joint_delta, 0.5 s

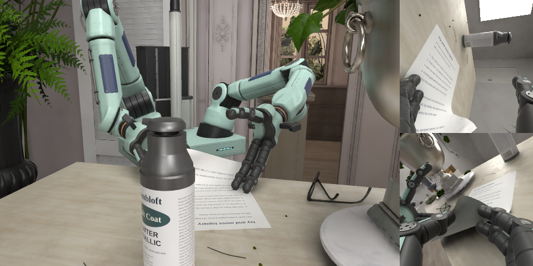R joints 11 21 -21 137 -29 -74 158, 622 -334 68, 94 27 -20, 6 -73 -68, 36, tips 0 -30 177, 15 28 178, -15 28 178. L joints 5 68 47 76 15 15 88, 758 -243 101, 34 -90 -27, 9 -26 96, 152, tips 0 92 176, 15 -90 178, -15 -90 178. Torso joints 427. Camera 1300 -670 294, -84 50 -22, 52 86 0

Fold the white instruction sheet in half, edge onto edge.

R487487499496490547507513t500494500i500507500m500507500 L466518482453507493511500t500500500i500498499m500494498
